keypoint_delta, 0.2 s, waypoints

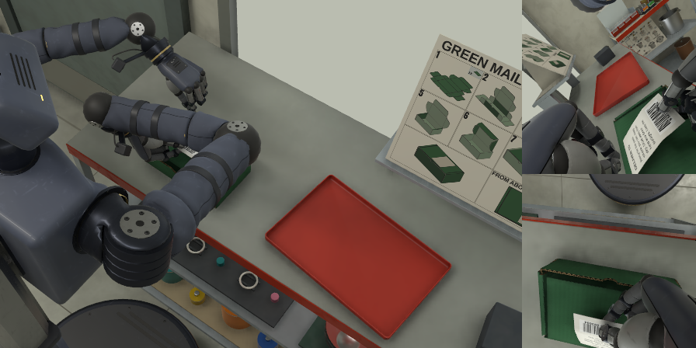R -179 1246 926, 89 33 32, -28 94 -17, 0, tips 16 49 123, 16 64 125, 7 45 64, -10 42 57, -22 41 52. L -156 1232 1021, 22 96 -18, -76 29 58, 0, tips 14 -42 124, 17 -50 125, 6 -44 71, -10 -40 63, -21 -39 57. Base. Camera 1370, 0 83 56, 100 -1 0

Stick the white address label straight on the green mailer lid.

R505508506494520494492518491t499488502i500495501m500499510r500498509l501498508 L528505488499499490495498485t503479491i504521490m500500498r500500498l501499498 B500500500
